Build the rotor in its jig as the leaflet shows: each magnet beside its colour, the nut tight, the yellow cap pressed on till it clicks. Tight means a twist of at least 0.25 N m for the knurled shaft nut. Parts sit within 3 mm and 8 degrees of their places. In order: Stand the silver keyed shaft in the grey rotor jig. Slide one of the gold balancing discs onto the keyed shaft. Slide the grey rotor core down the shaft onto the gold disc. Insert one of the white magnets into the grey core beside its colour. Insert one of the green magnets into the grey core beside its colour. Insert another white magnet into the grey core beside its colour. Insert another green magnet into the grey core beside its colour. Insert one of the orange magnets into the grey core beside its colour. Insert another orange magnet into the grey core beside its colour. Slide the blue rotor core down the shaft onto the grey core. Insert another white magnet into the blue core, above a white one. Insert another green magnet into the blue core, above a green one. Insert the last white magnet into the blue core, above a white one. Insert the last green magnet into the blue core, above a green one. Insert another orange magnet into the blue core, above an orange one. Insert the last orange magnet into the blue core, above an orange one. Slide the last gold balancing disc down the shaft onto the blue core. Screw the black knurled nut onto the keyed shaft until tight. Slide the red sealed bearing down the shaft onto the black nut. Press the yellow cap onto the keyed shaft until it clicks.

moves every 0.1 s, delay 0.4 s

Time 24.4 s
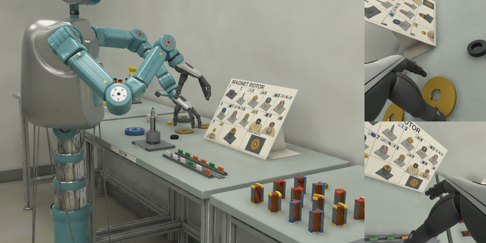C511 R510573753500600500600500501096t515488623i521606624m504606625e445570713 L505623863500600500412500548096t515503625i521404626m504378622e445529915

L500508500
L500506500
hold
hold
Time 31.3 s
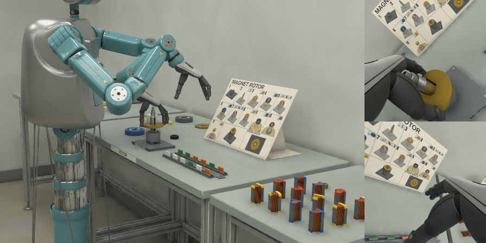C511 R511573753500600500600500501096t515488623i521606624m504606625e445570713 L470610797500600496410499456095t516499624i522401624m504378622e466537854

hold
L500501500t500494500i499508501
L500502500t499500500i500500501
Lt500501500i500499500
Lt500502500i500499500
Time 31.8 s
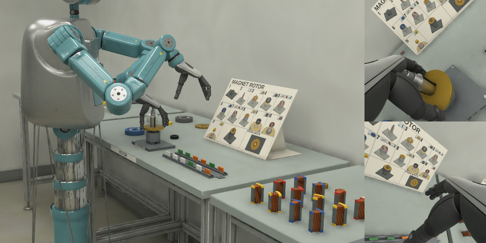C511 R510573753500600500600500501096t515488623i521606624m504606625e445570713 L470611797501600496411499454095t516499624i522401624m504378622e465538854

Li500497500m500503501
L500500501t500504499i499495500m500508502
L501493506501501501500t500510499i499494500m500511503
L503488515501503501500t500513498i499497499m500510502
